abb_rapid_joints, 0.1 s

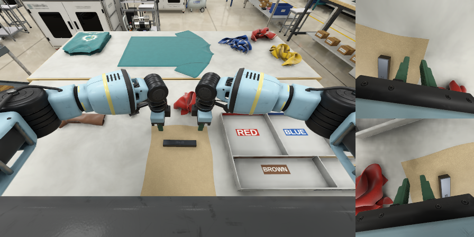R joints 100 24 -94 88 81 -81 -24, 512 -97 864, -1 0 -100, -100 2 1, 25. L joints 99 20 -94 85 79 -81 -25, 514 74 860, 0 0 -100, 100 -1 0, 25. Torso joints 452. Base. Head 0 52. Camera 162 1 1360, 61 0 -79, 0 -100 0
T_ROB_R: MoveAbsJ [99.9,23.9,-94.1,87.6,80.8,-81.2,-24.0], vmax, fine, tool0;
T_ROB_R: g_MoveTo 25.0;
T_ROB_L: MoveAbsJ [99.2,20.0,-94.0,84.9,79.4,-81.3,-24.6], vmax, fine, tool0;
T_ROB_L: g_MoveTo 25.3;
Set_torso [452.3];
Set_base [0.0,0.0,0.0];
Set_head [0.0,52.0];

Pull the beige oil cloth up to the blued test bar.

T_ROB_R: MoveAbsJ [98.7,22.9,-95.0,85.8,79.7,-79.3,-24.3], vmax, fine, tool0;
T_ROB_L: MoveAbsJ [98.4,20.0,-94.9,83.5,78.7,-79.8,-25.6], vmax, fine, tool0;
Set_base [0.0,-0.1,0.0];
Set_head [-0.1,52.0];
